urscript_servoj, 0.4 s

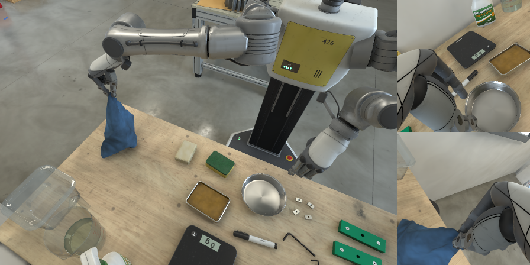R joints 114 6 117 92 -100 -49 -14, 586 -553 242, 0 0 -100, 48 -88 0, 0, tips 17 44 136, 17 59 136, 7 48 68, -11 47 60. L joints 100 63 -85 118 -107 57 -104, 551 71 194, -3 -17 -98, -98 21 0, 17, tips 15 -28 134, 16 -74 136, 7 -47 80, -11 -43 71. Torso joints 737. Camera 948 -49 759, -54 -26 -80, -44 90 1
servoj([1.9863, 0.0993, 2.0400, 1.6075, -1.7485, -0.8572, -0.2376]) # right
rq_move(255) # right
set_thumb([0.017, 0.044, 0.136]) # right
set_index([0.017, 0.059, 0.136]) # right
set_middle([0.007, 0.048, 0.068]) # right
set_ring([-0.011, 0.047, 0.060]) # right
servoj([1.7367, 1.1001, -1.4834, 2.0511, -1.8602, 1.0024, -1.8168]) # left
rq_move(214) # left
set_thumb([0.015, -0.028, 0.134]) # left
set_index([0.016, -0.074, 0.136]) # left
set_middle([0.007, -0.047, 0.080]) # left
set_ring([-0.011, -0.043, 0.071]) # left
set_torso([0.737])

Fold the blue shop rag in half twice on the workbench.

servoj([2.0193, 0.1206, 1.9982, 1.6014, -1.7853, -0.9045, -0.2474]) # right
set_thumb([0.022, 0.082, 0.116]) # right
set_index([0.025, 0.020, 0.116]) # right
set_ring([-0.011, 0.046, 0.060]) # right
set_index([0.016, -0.073, 0.136]) # left
set_ring([-0.011, -0.043, 0.072]) # left
